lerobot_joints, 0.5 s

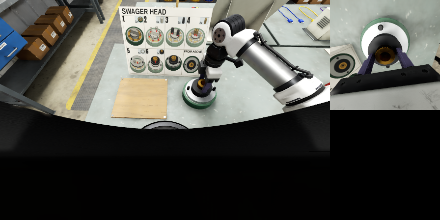R joints 91 97 -75 125 105 -98 -55, 573 -177 85, 0 0 -100, -100 -2 0, 63. Torso joints 522. Base. Head 0 63. Camera 233 0 485, 45 0 -89, 0 -100 0
{"j1.pos": 91.5, "j2.pos": 97.1, "j3.pos": -74.7, "j4.pos": 125.2, "j5.pos": 104.9, "j6.pos": -98.1, "j7.pos": -55.4, "grip.pos": 57, "t1.pos": 522.3, "forward.pos": 0.0, "left.pos": 0.0, "turn_left.pos": 0.0, "pan.pos": -0.1, "tilt.pos": 63.0}

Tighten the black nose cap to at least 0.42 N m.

{"j1.pos": 91.0, "j2.pos": 95.8, "j3.pos": -73.8, "j4.pos": 124.9, "j5.pos": 104.5, "j6.pos": -99.8, "j7.pos": -114.9, "grip.pos": 57, "t1.pos": 520.9, "forward.pos": -0.1, "left.pos": 0.0, "turn_left.pos": 0.0, "pan.pos": 0.0, "tilt.pos": 63.0}
